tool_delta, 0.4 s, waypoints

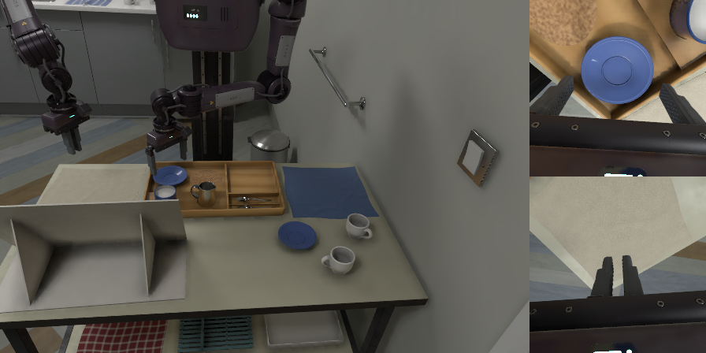R -497 594 915, 0 100 0, -41 0 -91, 11. L -258 688 1003, 0 100 0, -62 0 -78, 110. Base. Camera 758, 4 58 81, 100 -7 0

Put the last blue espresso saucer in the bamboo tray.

L528496462500500500500 B500500500
